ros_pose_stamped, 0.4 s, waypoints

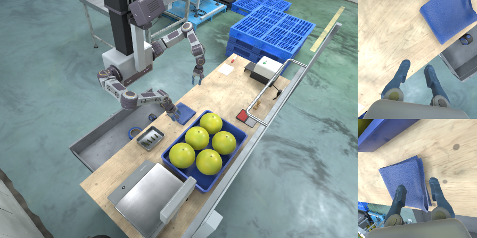R 425 4 968, 26 35 -90, -3 -93 -37, 48. L 383 282 1072, 11 -18 -98, -82 -57 1, 30. Base. Camera 928 -728 2069, -34 52 -79, 78 62 7
right_pose: {position: {x: 0.4245, y: 0.0044, z: 0.9683}, orientation: {x: -0.974, y: 0.040, z: -0.124, w: 0.187}}
right_gripper: {position: 0.0482}
left_pose: {position: {x: 0.3833, y: 0.2820, z: 1.0720}, orientation: {x: 0.880, y: -0.463, z: 0.092, w: 0.051}}
left_gripper: {position: 0.0298}
base: {forward: 0.0000, left: 0.0000, turn_left: 0.000}

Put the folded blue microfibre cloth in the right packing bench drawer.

right_pose: {position: {x: 0.4234, y: 0.0219, z: 0.9282}, orientation: {x: -0.984, y: 0.029, z: -0.157, w: 0.081}}
right_gripper: {position: 0.0522}
left_pose: {position: {x: 0.3834, y: 0.2823, z: 1.0721}, orientation: {x: 0.880, y: -0.463, z: 0.092, w: 0.051}}
base: {forward: 0.0000, left: -0.0001, turn_left: 0.000}
